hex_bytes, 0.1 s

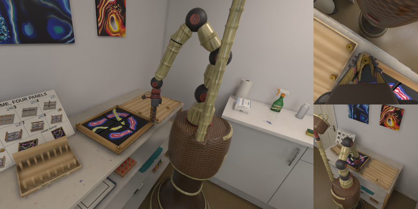R 33 587 943, 0 100 1, 6 1 -100, 24. Base. Camera 1515, 5 45 89, 99 -10 0

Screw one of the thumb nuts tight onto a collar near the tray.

8008008007FE800817B54800800800
